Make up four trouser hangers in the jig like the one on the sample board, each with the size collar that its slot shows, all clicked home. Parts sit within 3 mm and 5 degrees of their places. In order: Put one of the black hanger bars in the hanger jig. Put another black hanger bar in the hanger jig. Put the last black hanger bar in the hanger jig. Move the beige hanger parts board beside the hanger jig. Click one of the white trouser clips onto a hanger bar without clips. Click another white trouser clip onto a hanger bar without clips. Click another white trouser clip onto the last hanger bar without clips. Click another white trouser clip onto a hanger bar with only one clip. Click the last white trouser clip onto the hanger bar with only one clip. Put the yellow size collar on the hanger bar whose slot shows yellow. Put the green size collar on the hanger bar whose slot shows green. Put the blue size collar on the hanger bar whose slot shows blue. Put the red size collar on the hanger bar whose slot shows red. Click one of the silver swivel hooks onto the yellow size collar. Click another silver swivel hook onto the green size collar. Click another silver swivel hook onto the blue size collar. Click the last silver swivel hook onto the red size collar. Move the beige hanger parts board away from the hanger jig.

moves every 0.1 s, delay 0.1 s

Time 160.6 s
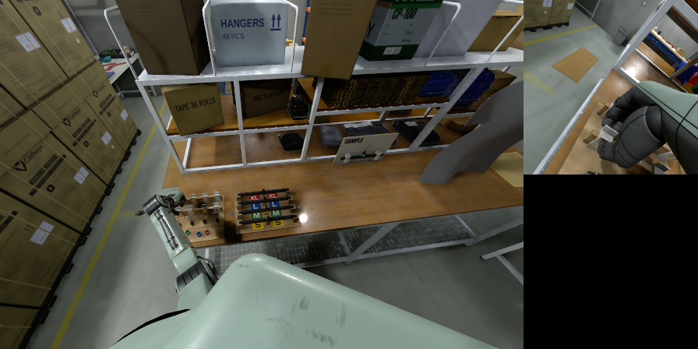C549 R386714376502600502490498599023t520534649i531575650m508577649r487548579e451657280 E431549

Ri500499500m500496501
Ri500501500m500496501
Rm500498500
Rt501507499i499494499m500497498r500500499
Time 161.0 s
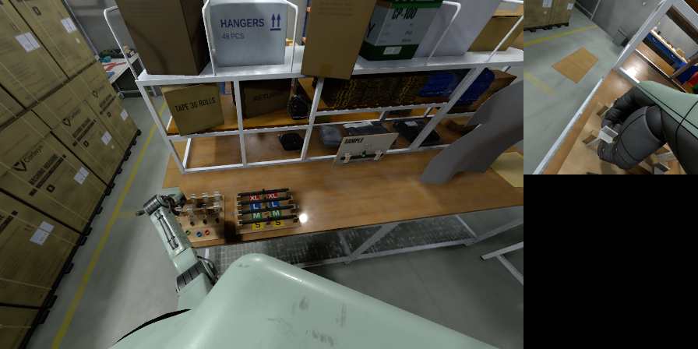C549 R386714376502600502490498599022t519532648i531574650m508573651r487548579e451657280 E431549

Rt501515497i499491498m500494497r500500497
R500499499t502519495i498489497m499492496r500500496
R499490499m499492496
R499479500t501518495i498488496m499490496r500500497
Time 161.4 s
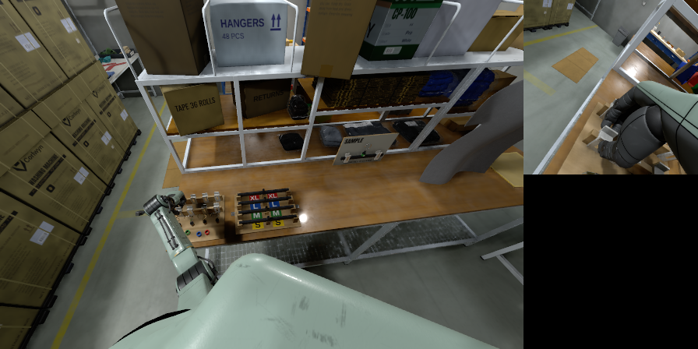C549 R386713376502600502490498599018t520536648i531572650m508573650r487548576e451657280 E431549

R501467501r500500497
R505460500r500500497
R517461499r500501497
R531468497
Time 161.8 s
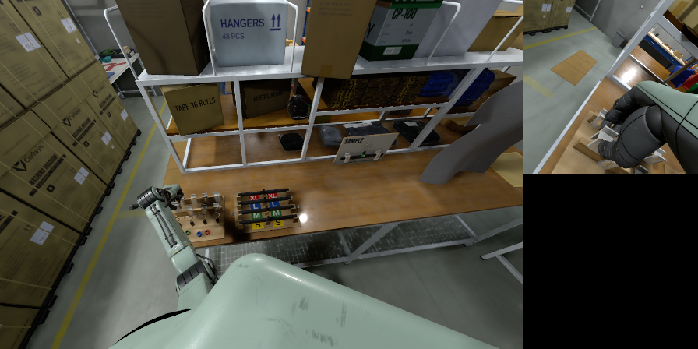C549 R390697376501600502490498599017t519535648i531571650m508572650r487549572e452657280 E431549

R541477493m500491496r500501497
R546484491
R549488492
R551490493r500501498
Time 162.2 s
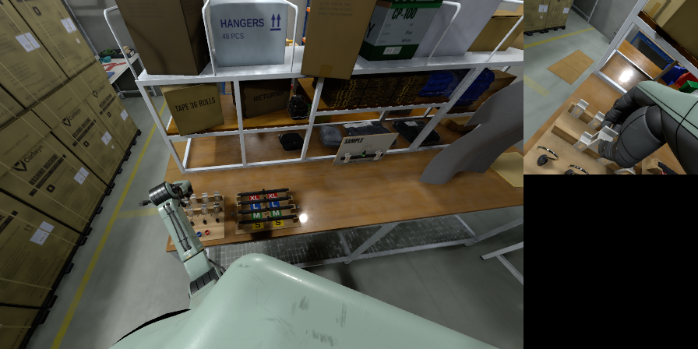C549 R409688372501600503489498599017t519535648i531571650m508572650r487550569e462663275 E431549

R552493494
R551495494
R551496492r500501500
R551498490
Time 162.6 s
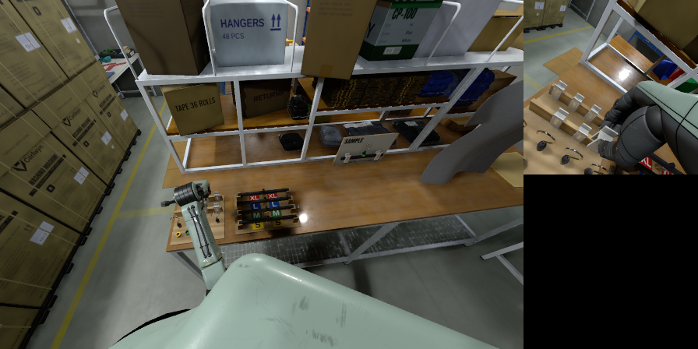C549 R431686369501600502489498599017t519535648i531571650m508572650r487551567e472667268 E431549

R551500490
R551501490
R550504491
R549507492
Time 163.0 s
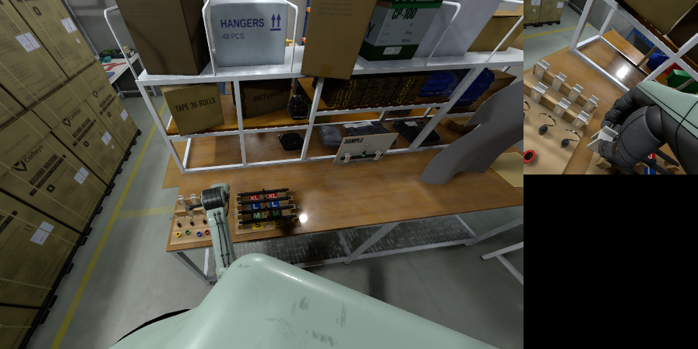C549 R454686364501600502489498599017t519535648i531571650m508572650r487551568e481670261 E431549

R548509491
R546512490
R539516492
R529519495
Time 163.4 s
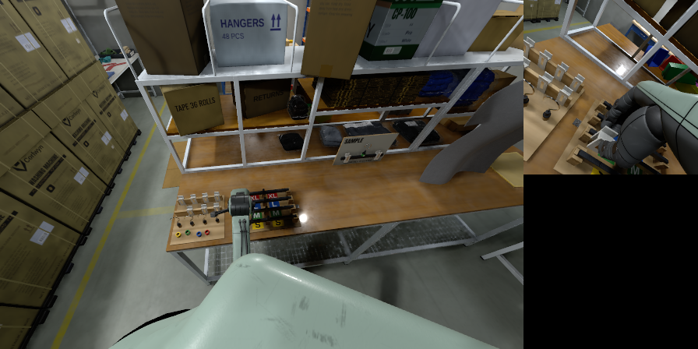C549 R474692360501600502489498599017t519535648i531571650m508572650r487551568e485672253 E431549

R517520498
R507518500
R501511500
hold
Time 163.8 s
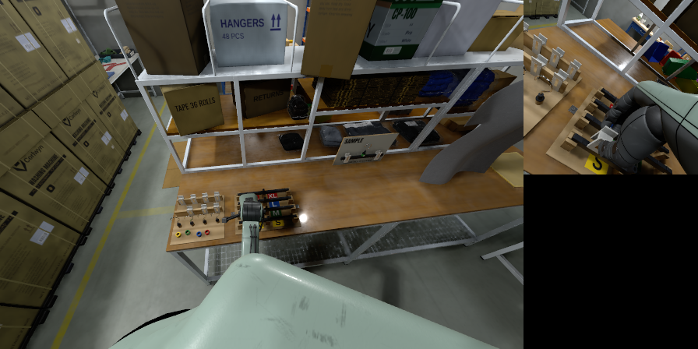C549 R479699359501600502489498599017t519535648i531571650m508572650r487551568e486672250 E431549

R500500499500500500500
hold
R500500500
R498501502499501501500t503519495m499492497
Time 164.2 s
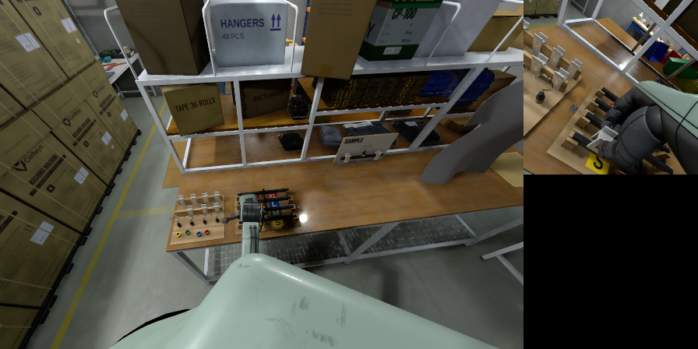C549 R479699359501600502489498599017t519535648i531571650m508572650r487551568e486672250 E431549

R497503502498502501500
R498507501498501501500
R500510500
hold
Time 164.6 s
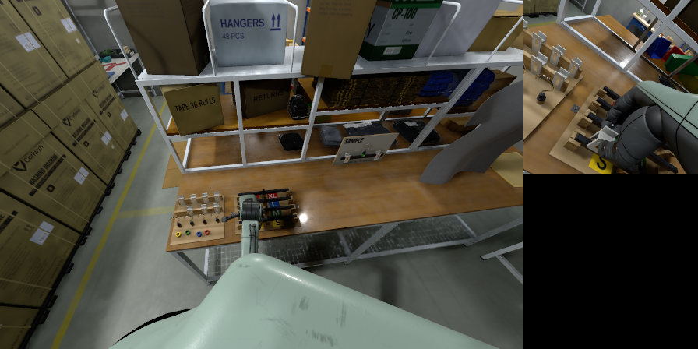C549 R478702360500600499491501600017t519535648i531571650m508572650r487551568e486672250 E431549

R500502499
hold
hold
hold
hold
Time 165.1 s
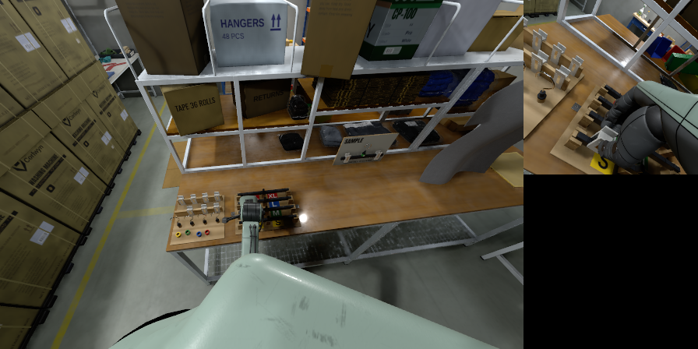C549 R478703360500600499491501600017t519535648i531571650m508572650r487551568e486672250 E431549

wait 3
R500509501501500500500
R500518501501500499500
R500520500
R500518500
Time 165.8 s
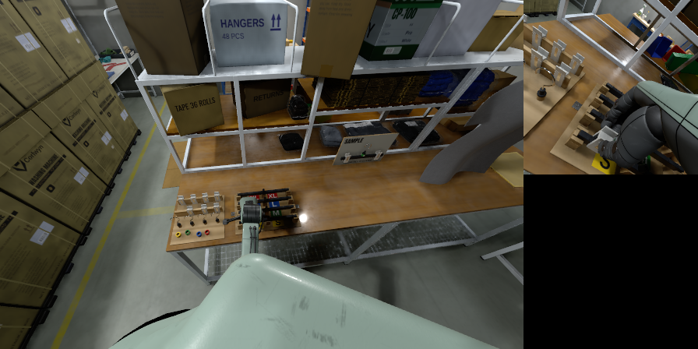C549 R478708360501600500491500600017t519535648i531571650m508572650r487551568e486672248 E431549

R500515499
R500510499
hold
hold
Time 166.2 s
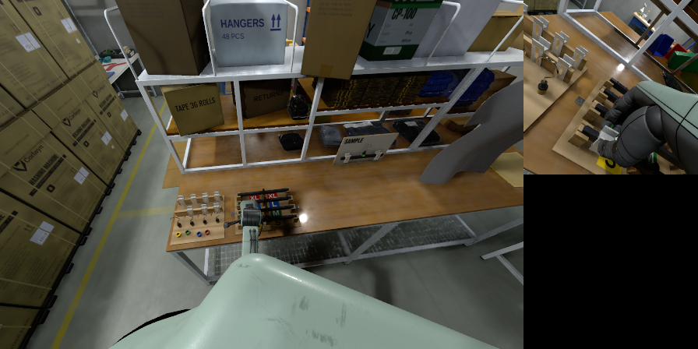C549 R478713360501600500491500600015t520537648i531570650m508571649r487551568e486672247 E431549

hold
R500496499t501518494m500494498
R500490499
R500492500
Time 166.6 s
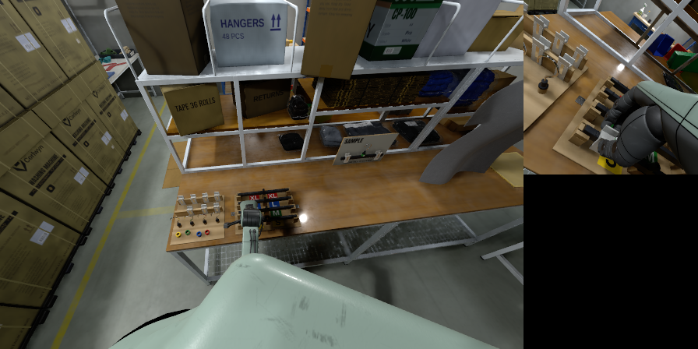C549 R478712360501600500491500600016t520536648i531570650m508571650r487551568e486672247 E431549

R501497499
hold
hold
R499504499501500504500
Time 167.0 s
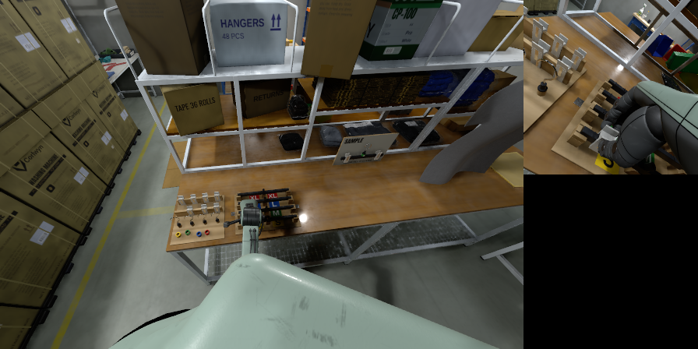C549 R478710360501600501491500600016t520536648i531570650m508571650r487551568e486672247 E431549

R499509499501501506500
R499510499500501504500
R499509500
R499506500
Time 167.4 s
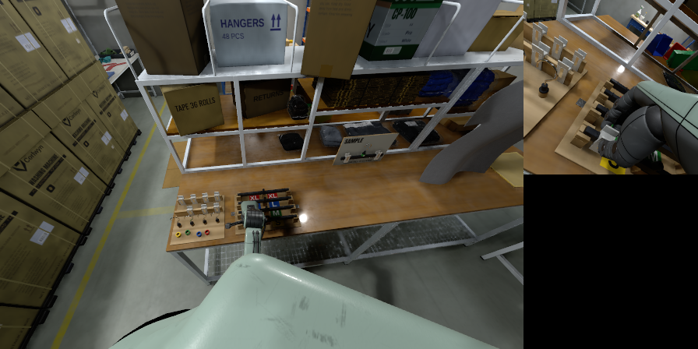C549 R478713360495600502492498600016t520536648i531570650m508571650r487551568e486672246 E431549

R499505500500500500500
hold
hold
R499503500t500510498i499495499m500497499
R499502499t500500501i500499500m500499500
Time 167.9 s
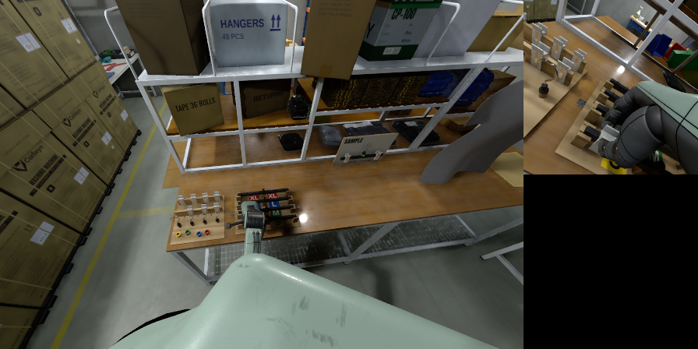C548 R478713360494600502492497600016t520536648i531570650m508571650r487551568e486672246 E431549

Rt500499500i500501500m500501500
R500502500
Rt500500499i500501499m500501499
Rt500499500i500501500m500501500
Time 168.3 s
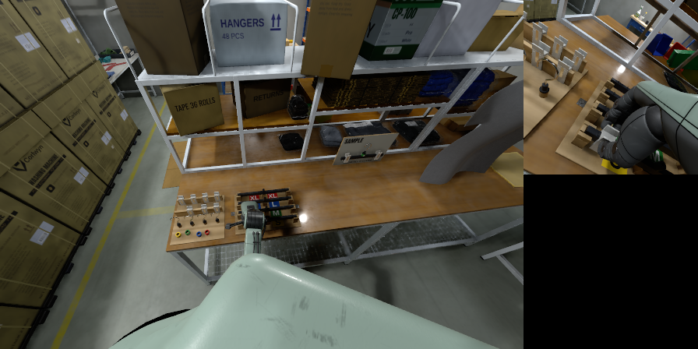C549 R478714360494600502492498600020t519534648i531572650m508573650r487551568e486672246 E431549

Rt500495500i500505500m500505500r500500501
R500496500t500493500i500510500m500510500r500498505
R500486500t500495500m500508500r500499506
R496477502t500499500r500499507
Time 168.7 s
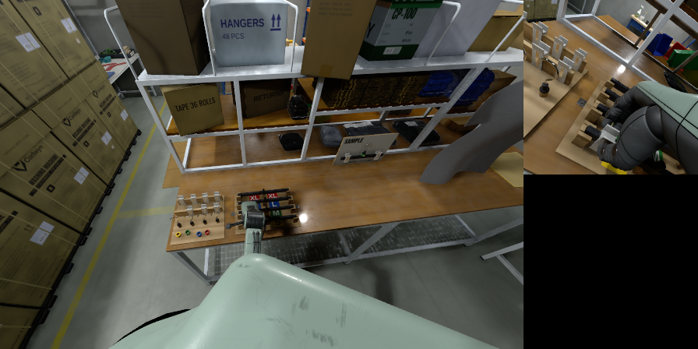C549 R478712360494600502492498600032t519528648i531579650m508580649r487550571e486672246 E431549

R483473506t500502500r500499506
R470473510r500499505
R460478514500499499500
R454484517r500500502
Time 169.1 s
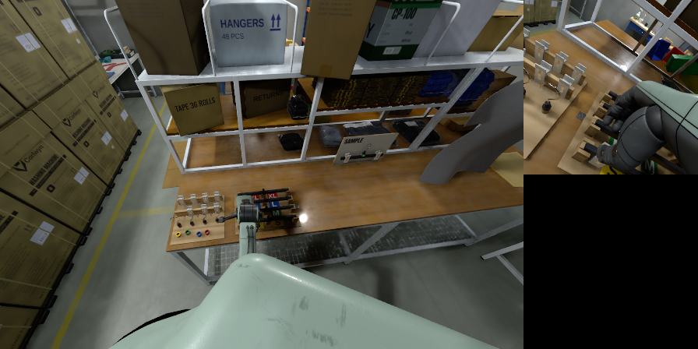C549 R468701363495600502492497600034t519529648i531582650m508582650r487549578e484672253 E431549

R450489518500500499500
R449491518500500499500
R448492518500499499500
R447494518500499499500
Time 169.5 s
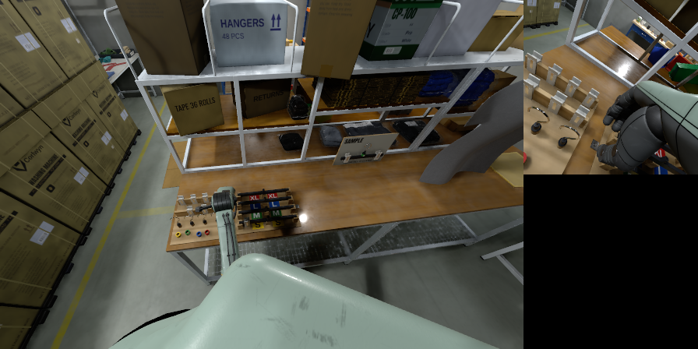C549 R446696371497600502491498600034t519530648i531582650m508582650r487549580e477669266 E431549

R448496518
R449498518500499499500
R450499518
R451500519501499500500
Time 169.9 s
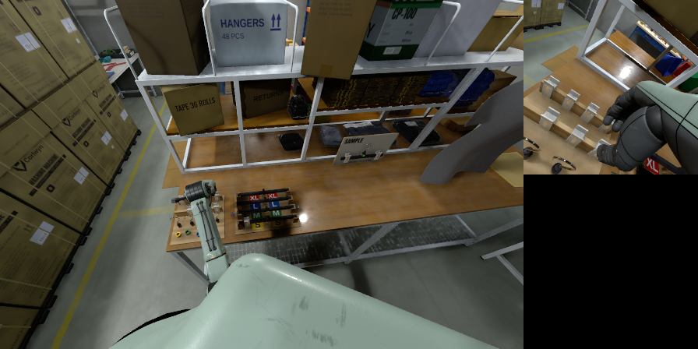C549 R423695380500600501490499600034t519530648i531582650m508582650r487549580e466663278 E431549

R450503520501499499500
R449506520
R450508519
R454511517501499500500
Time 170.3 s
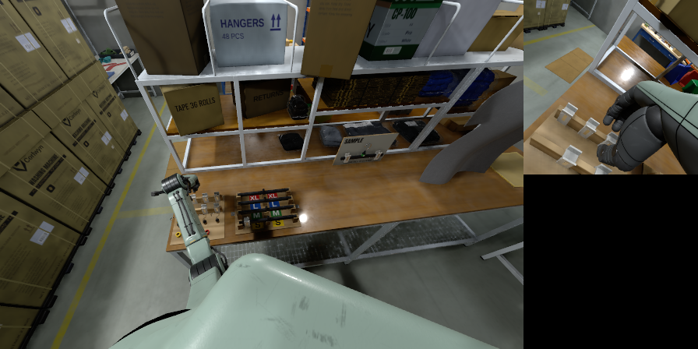C549 R401697389501600501489500599034t519530648i531582650m508582650r487549580e453653289 E431549

R461515514
R470518511501500500500
R483519506
R493517502
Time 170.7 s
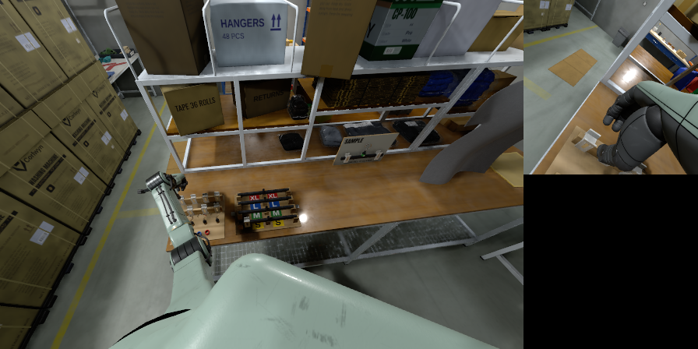C549 R385703394503600501489500599034t519530648i531582650m508582650r487549580e444643296 E431549

R499511501
hold
hold
hold
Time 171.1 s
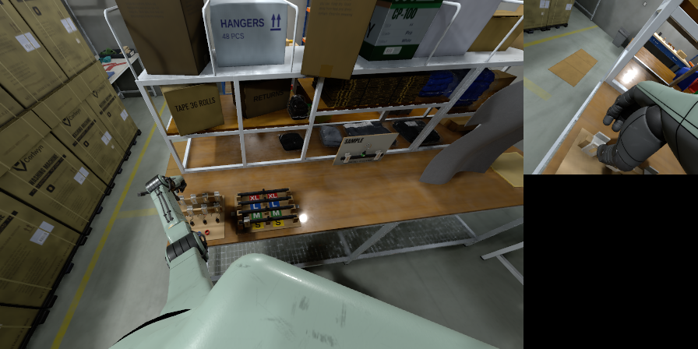C549 R384707395502600501489499599034t519530648i531582650m508582650r487549580e443643296 E431549

hold
R501501500t500499500
R501507499t500503500i500497500m500497500
R501513499t500504500i500496500m500495500
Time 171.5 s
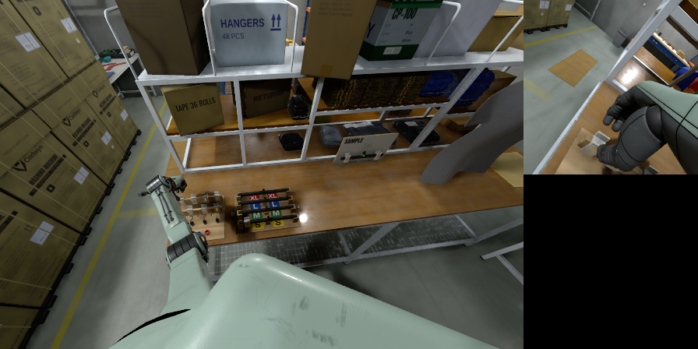C549 R384709395502600501489499599033t519530648i531582650m508582650r487549580e444643296 E431549

R501515500i500496500
R501514501t500504500i500496500m500495500
R500509501i500496500m500495500
Rt500503500i500496500m500495500
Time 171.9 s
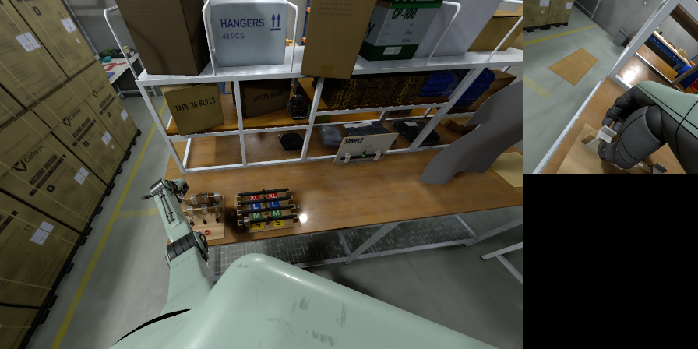C549 R384714395502600501489499599023t519534648i531576650m508575650r487549580e443642297 E431549

Rt500498500i500496500m500495500
Ri500496500m501500500
Ri500495500m500501500
Ri500495500
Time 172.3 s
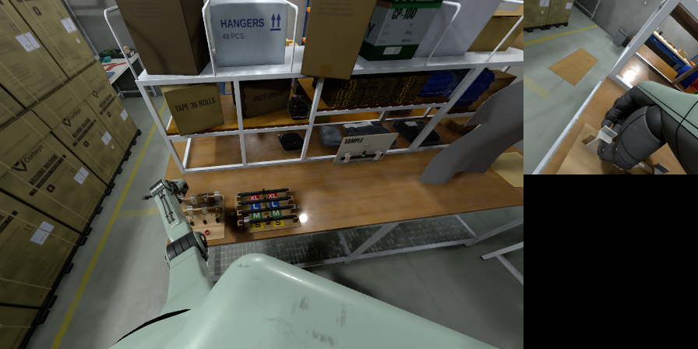C549 R384714395502600501489499599022t519532649i531572650m509573650r487549580e443642297 E431549

Rt500505499i499499499m500498499
Rt501512498i499496498m500494498r500500498
R500498499t502519495i498493497m499491496r500500496
R501490499t502519495i499491497m499491497
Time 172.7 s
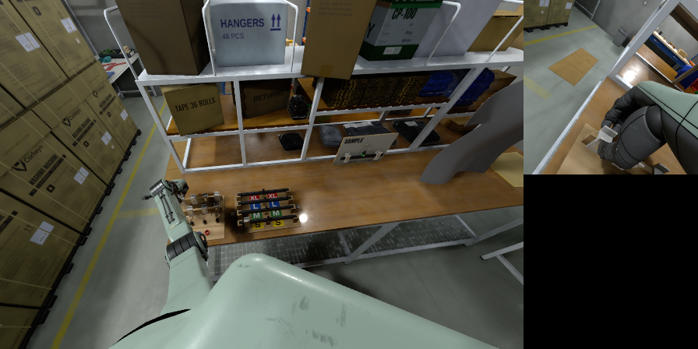C549 R384714395502600501489499599018t519535648i531571650m508572649r487549578e443643297 E431549

R501479499i498490497r500500497
R501468500m500491497r500500497
R503462499r500500497
R515464496r500500497
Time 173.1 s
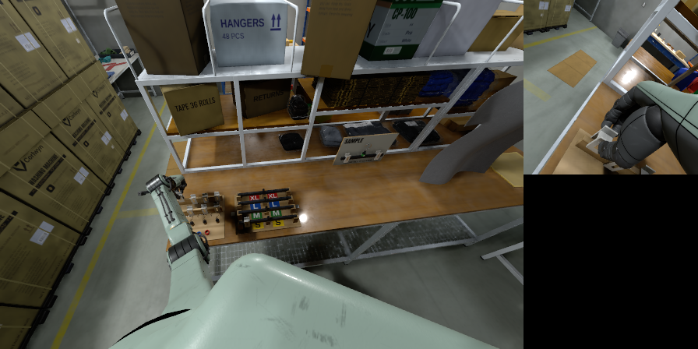C549 R385701395502600502489498599017t519535648i530571650m508571650r487549574e445645295 E431549

R529471493r500501497
R541479492
R548484493i499491497r500501497
R550489492
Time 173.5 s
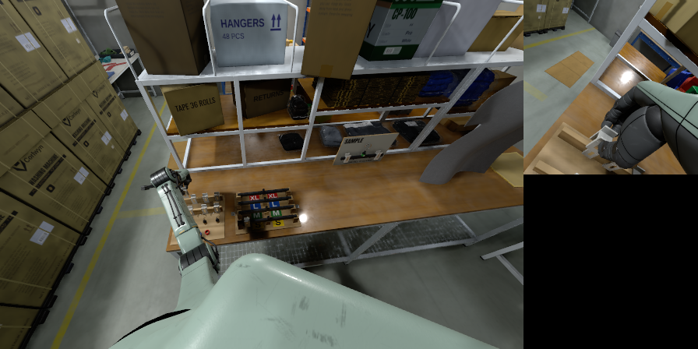C549 R401690391501600502489498599017t519535648i530571650m508571650r487550570e454653290 E431549

R550492491r500501498
R549494490
R547495490
R547496489
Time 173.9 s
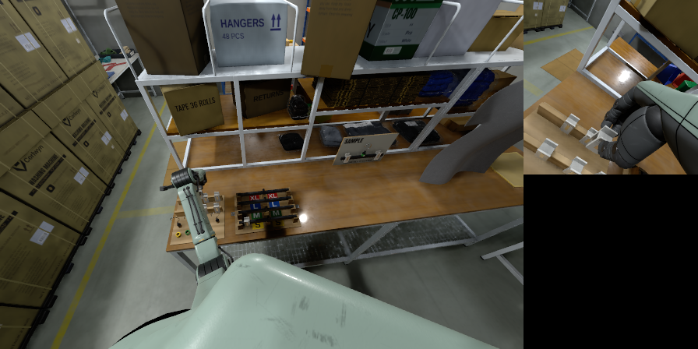C549 R423687387501600502489498599017t519535648i531571650m509571650r487551568e465660284 E431549

R548498488m499491496r500501499
R550500488
R553503489
R554505489
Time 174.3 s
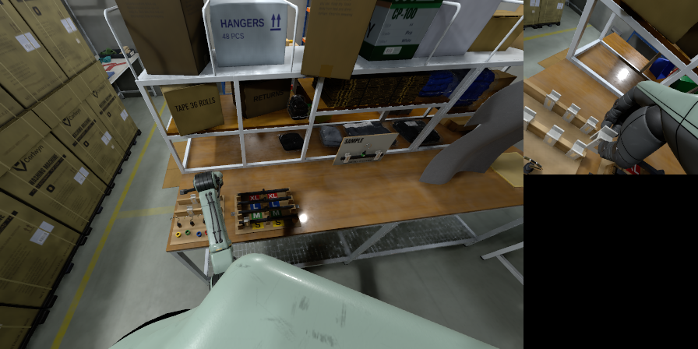C549 R445687381501600502489498599017t519535648i531571650m508571650r487552567e475665276 E431549

R553506489
R552507489
R550510490
R542516492
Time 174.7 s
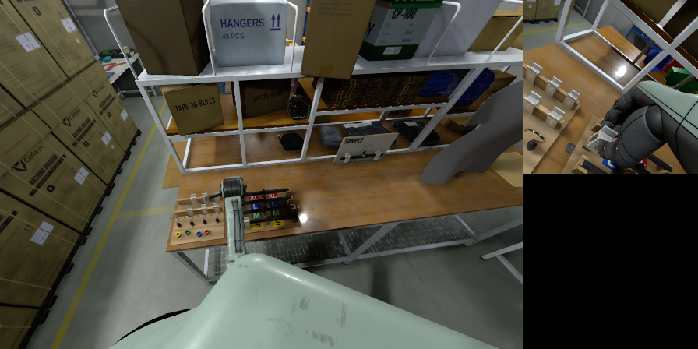C549 R468690376501600502489498599017t519535648i531571650m508571650r487552567e483668269 E431549

R532521494
R519521496
R508519498
R502512500
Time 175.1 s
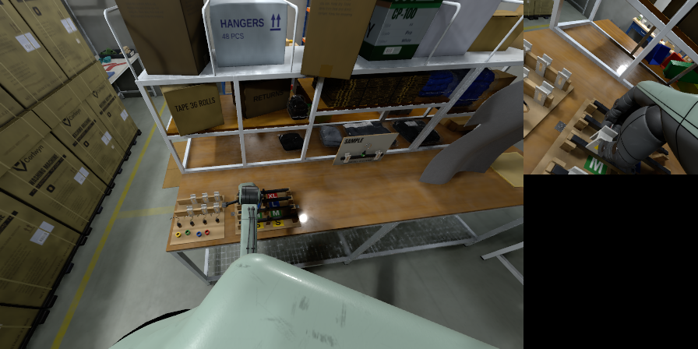C549 R477699374501600501489499599017t519535648i531571650m508571650r487552567e486669264 E431549

hold
hold
R498500499501501501500
R496501499
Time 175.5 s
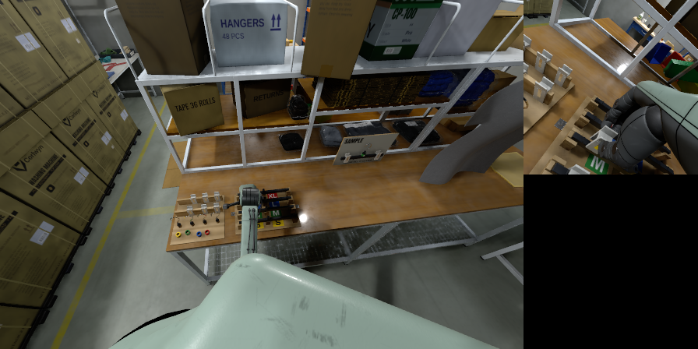C549 R477700374501600502489498599017t519535648i531571650m508571650r487552567e486670263 E431549

R496505499
R498509500501500500500
R500507500
hold
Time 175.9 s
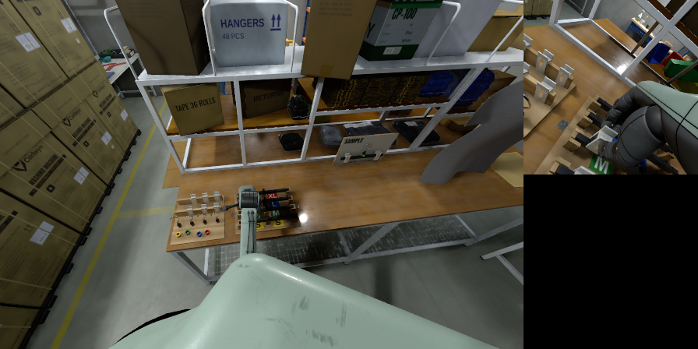C549 R476703374501600503490497599017t519535648i531571650m508571650r487552567e486670262 E431549

hold
hold
R499508500
R498517499
R498520499
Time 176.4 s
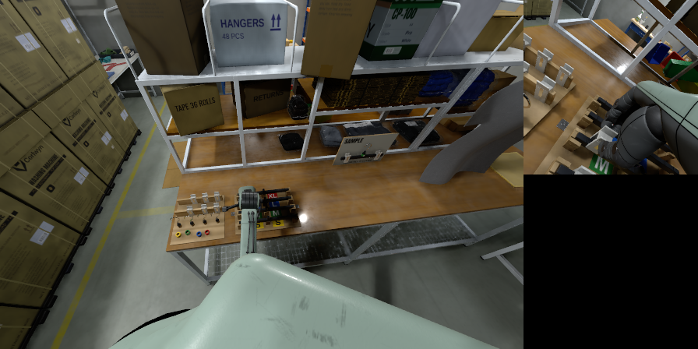C549 R476705374501600503490497599017t519535648i531571650m508571650r487552567e486670261 E431549

R498519499
R499516499
R500512500
R500508499
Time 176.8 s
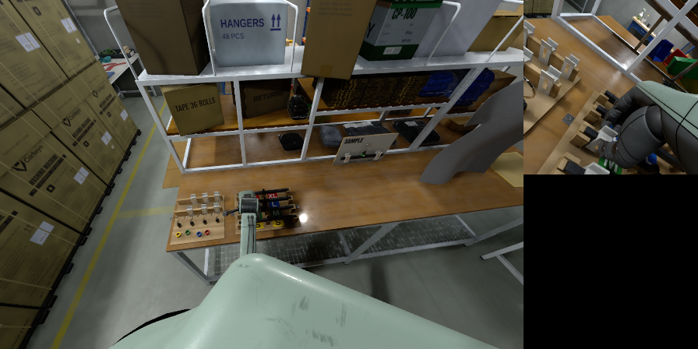C549 R476712374501600503490497599017t519535648i531570650m508571650r487552567e486670260 E431549

hold
hold
R500497499
R500490499
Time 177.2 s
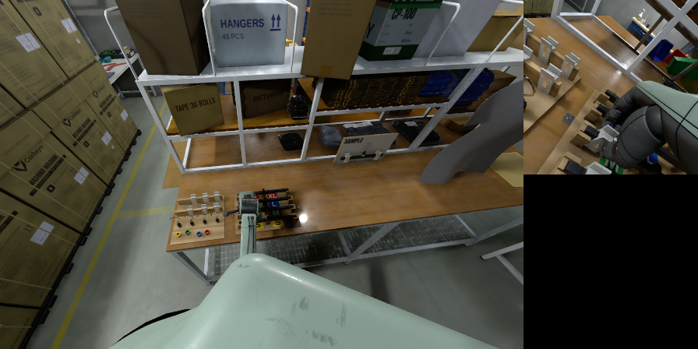C549 R476713374501600503490497599016t519535648i531570650m508571649r487552567e486671259 E431549

R500491500
hold
hold
hold
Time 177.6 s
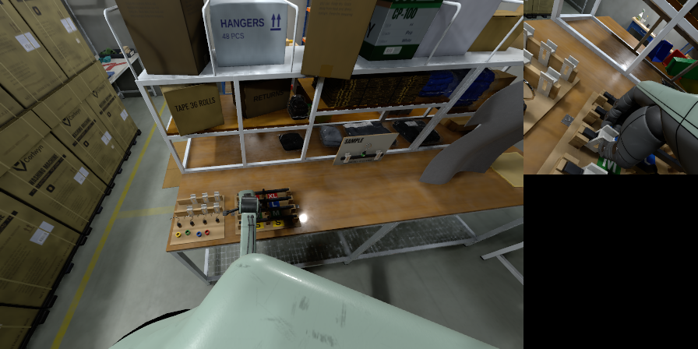C549 R476710374501600503490497599016t519535648i531570650m508571649r487552567e486670260 E431549

R500504499500500495500
R499508498501499491500
R499510498501499493500
R500511498
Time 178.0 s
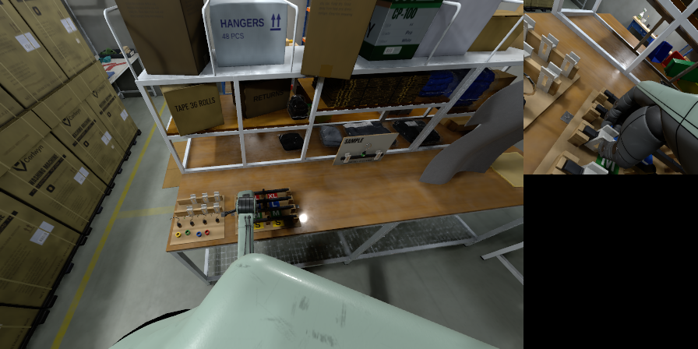C549 R476713374509600504489497599016t519535648i531570650m508571649r487552567e485671258 E431549

R501508498
hold
hold
R500503498t501513497i499494498m499493497
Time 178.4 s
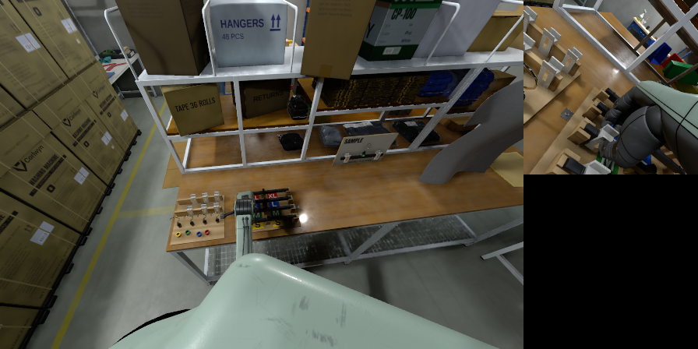C549 R476714374510599505488496599016t519536648i531570650m508571649r487552567e485671259 E431549

R500500499t500504499i500498499m500498499
Rt500499500i500501500m501500500
Rm500501500
Rt500499500
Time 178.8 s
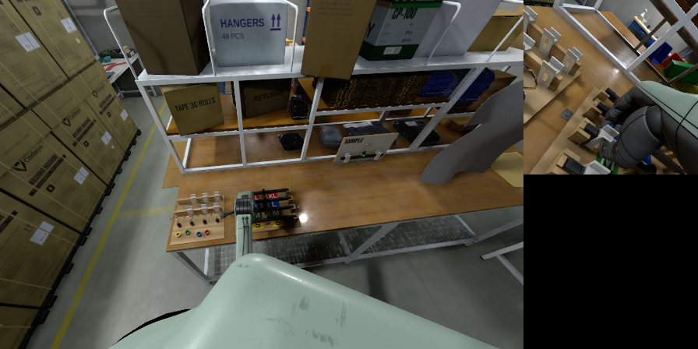C549 R476713374510599504488497599020t519534648i531572650m508573650r487552567e485671259 E431549

Ri500501500m500501500
Rt500497500i500503500m500502500
R500496500t500494500i500509500m500509500r500498503
R500485500i500510500m500509500r500497507
R494474502t501498500i500506500m500506500r500497508
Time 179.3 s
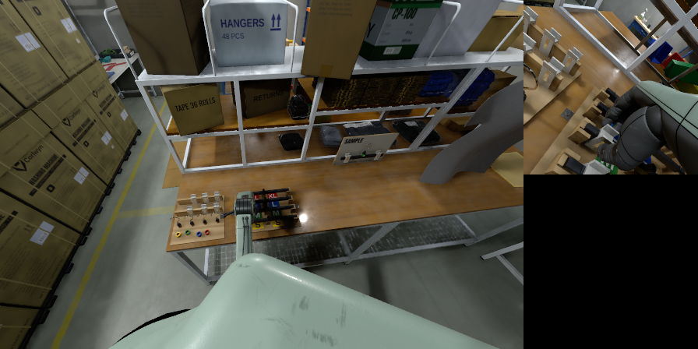C549 R476711374510599504489497599033t519529648i531580650m508580650r487550571e485670259 E431549

R480470503t501501500r500499507
R465472503499500501500r500500505
R453478502r500500504
R447483501499500501500
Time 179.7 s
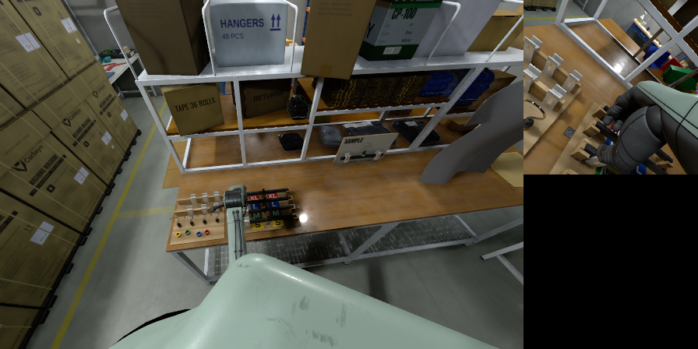C549 R462699375509600504489497599034t520530648i531582650m508582650r487549579e481669264 E431549

R446489500499500502500
R447493501499500503500
R448495502
R448497503500500502500
